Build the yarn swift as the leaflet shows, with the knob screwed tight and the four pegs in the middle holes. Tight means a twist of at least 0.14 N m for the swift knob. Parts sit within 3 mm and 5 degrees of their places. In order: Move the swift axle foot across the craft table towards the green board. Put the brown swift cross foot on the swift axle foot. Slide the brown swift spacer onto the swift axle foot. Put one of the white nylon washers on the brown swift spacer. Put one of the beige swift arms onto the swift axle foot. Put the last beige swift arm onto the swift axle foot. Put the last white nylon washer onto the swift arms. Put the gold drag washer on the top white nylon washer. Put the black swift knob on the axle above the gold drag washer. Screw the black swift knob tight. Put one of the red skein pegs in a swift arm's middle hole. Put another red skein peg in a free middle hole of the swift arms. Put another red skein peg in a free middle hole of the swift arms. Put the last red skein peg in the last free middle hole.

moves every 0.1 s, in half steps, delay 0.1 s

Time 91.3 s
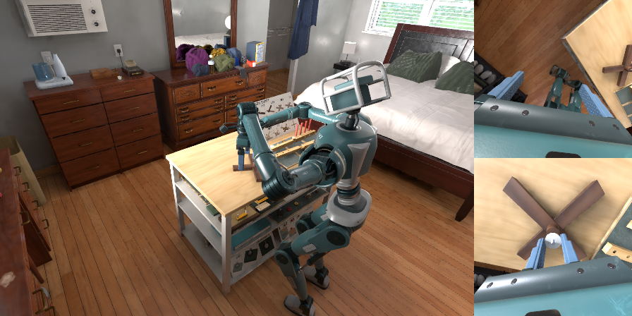C534 R533725588500600500539500592030e603657613 L509653470500600499524501597110e533631407

R500496502492500503500
R500494502486500505500
R500496500
R500500496502500500500
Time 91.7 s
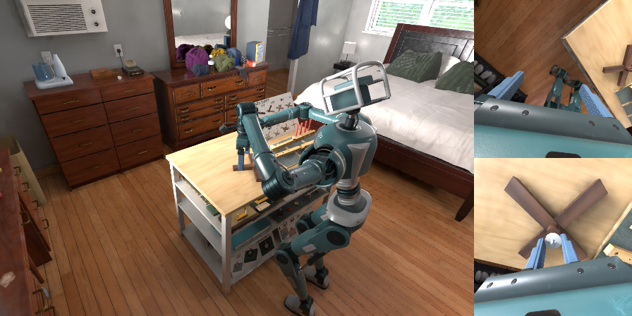C534 R533724588498600494539506592030e606658614 L509653470500600499524501597110e533631407

R498504496510500497500
R500506498512500495500
hold
hold
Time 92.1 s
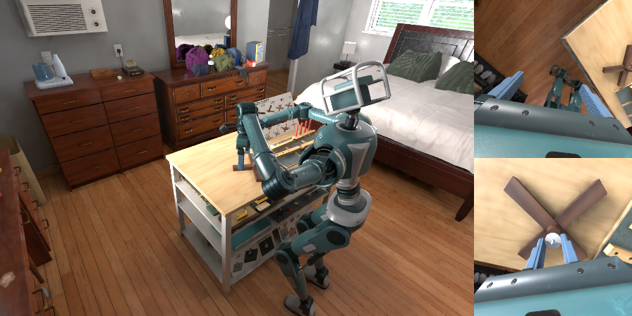C534 R533725588500600500539500592030e603657613 L509653470500600499524501597110e533631407

hold
R500520500
R500538500
R502538502
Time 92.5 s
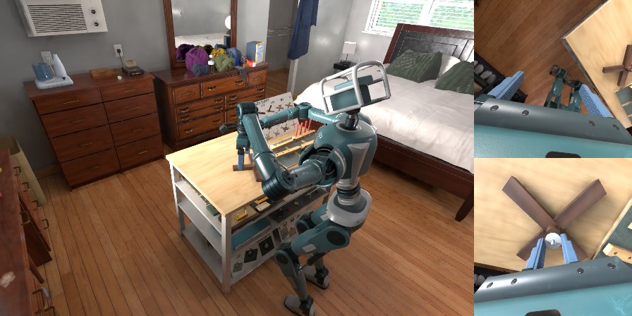C534 R533728588500600501539499592030e603659612 L509653470500600499524501597110e533631407

R502524502
R502512502
R500506502
hold
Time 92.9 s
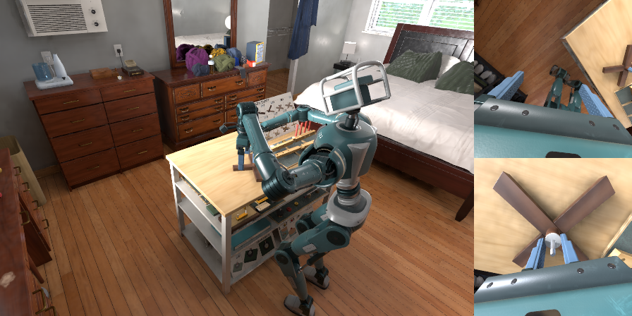C534 R533732588500600500539500592030e603661612 L509653470500600499524501597110e533631407

hold
R500502500500500500515
hold
hold
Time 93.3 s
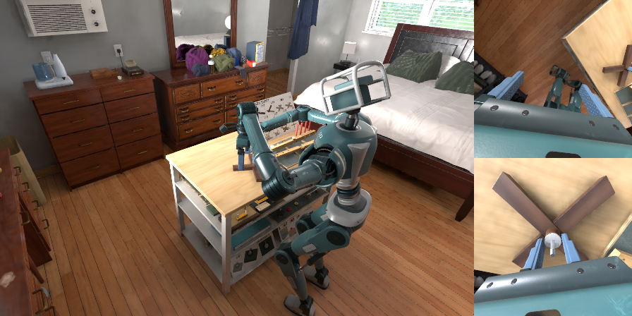C534 R533732588500600500539500592043e603661612 L509653470500600499524501597110e533631407

hold
R506482502500498500505
R517450507
R539440513500494500500
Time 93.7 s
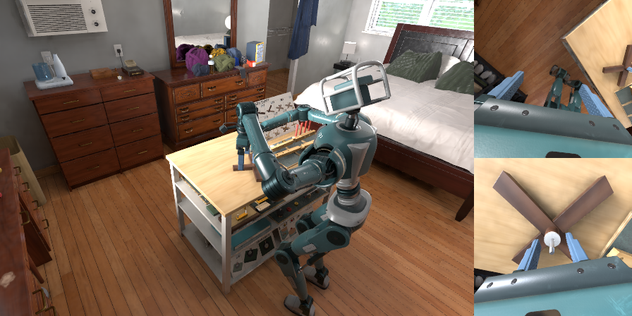C534 R534728589500600501538500592050e605659614 L509653470500600499524501597110e533631407

R570462521500482500500
R592488530500474498500
R601498535500472498500
R603502537500472498500
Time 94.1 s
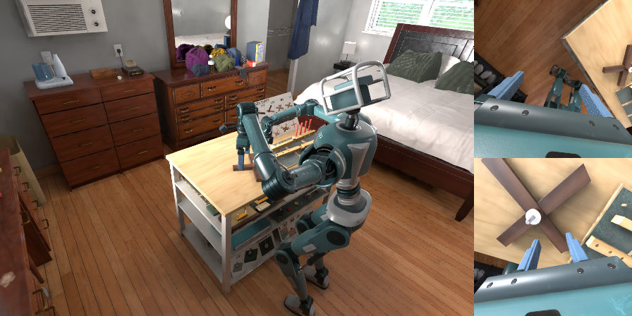C534 R551723594500600501523499597050e620655623 L509653470500600499524501597110e533631407

R605506537500472500500
R603508539500472500500e604492529
R601510545500472498500
R598506551500472498500
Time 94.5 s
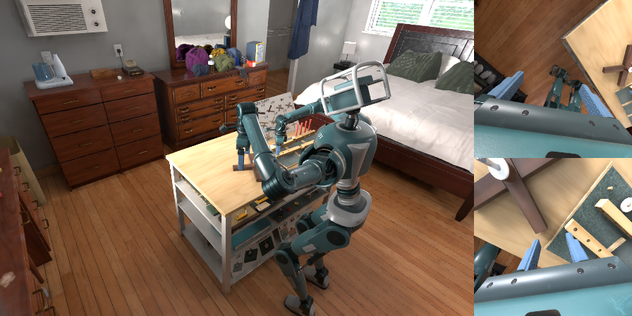C534 R573724603499600501503499600050e642654630 L509653470500600499524501597110e533631407

R594504556498472498500
R590502558500472498500
R590502562500472498500
R589502568500472500500
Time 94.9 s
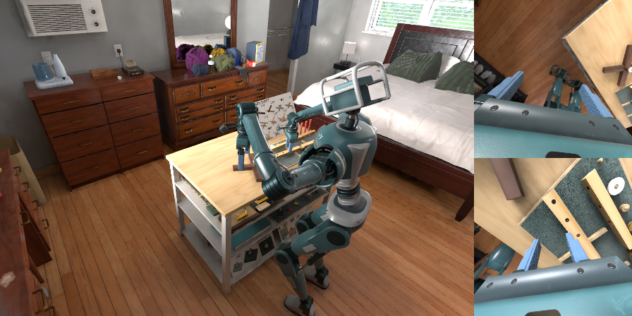C534 R593724615500600501482499598050e665654629 L509653470500600499524501597110e533631407

R585506574500472500500
R578508581500472498500
R572506585500472498500
R568502586500474500500
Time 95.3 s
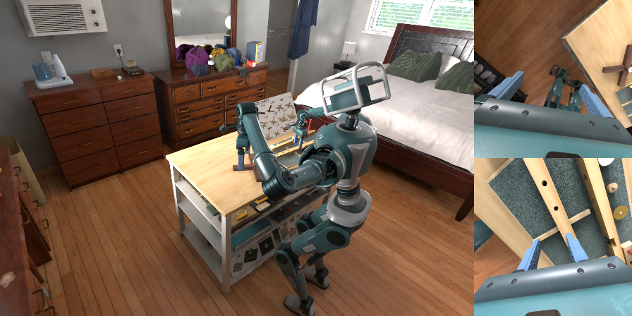C534 R610726632500600500463500593050e683654624 L509653470500600499524501597110e533631407

R568500582502474500500
R563500572502476500500
R550500557500482500500
R533502538500488498500
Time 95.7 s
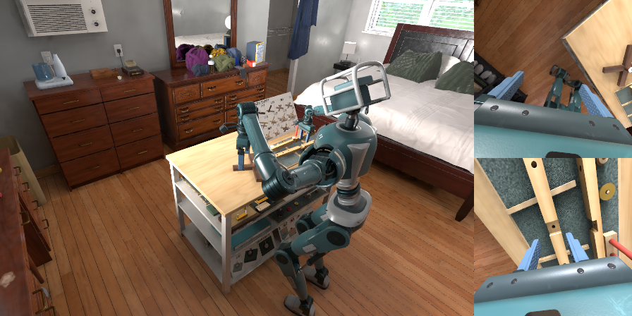C534 R623726646499600500448499586050e691654620 L509653470500600499524501597110e533631407

hold
R502500504
hold
hold
hold
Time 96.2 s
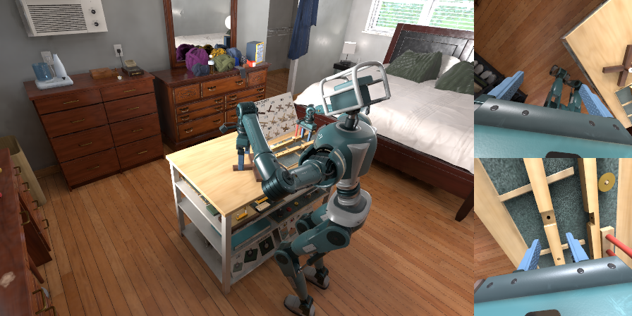C534 R624726649500600500446500584050e691654620 L509653470500600499524501597110e533631407

R500532496
R500562494
R502570494
R502556498
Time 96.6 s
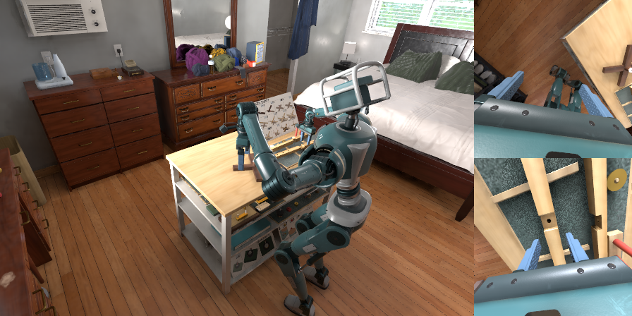C534 R624736648500600500446500584050e689656621 L509653470500600499524501597110e533631407

R502534500
R500514500500500502500
R500504500
R500502500
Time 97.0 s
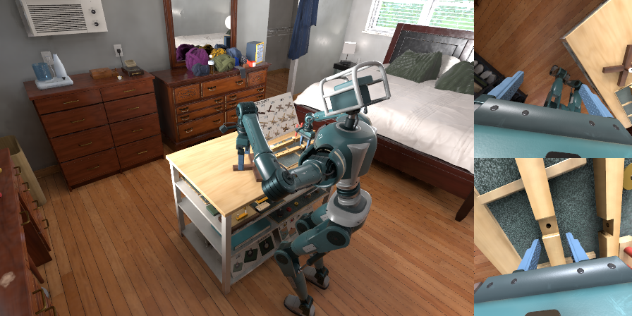C534 R625740648500600500446500584050e689656621 L509653470500600499524501597110e533631407

hold
R498500500500500500460
R500500500500500500460
R500500500500500500460
R500500500500500500461
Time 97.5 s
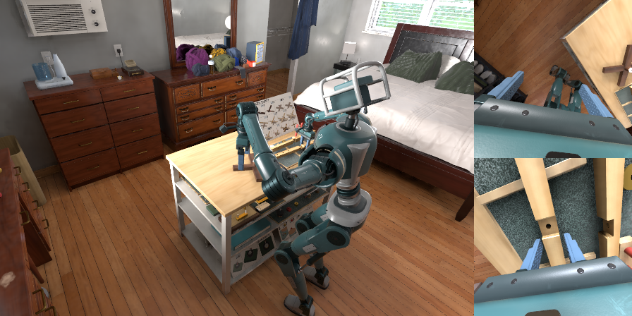C534 R624740648500600500446500584034e688656621 L509653470500600499524501597110e533631407

hold
hold
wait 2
R494462494
R483430489500498500500
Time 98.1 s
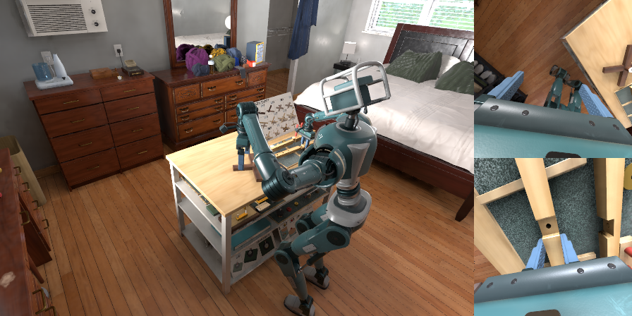C534 R625740648500600500446500584030e689656621 L509653470500600499524501597110e533631407

R458432475500486500500e491488509
R433458463500474500500e461490521
R413474454500468500500e442492530
R404478448500466500500e426496529
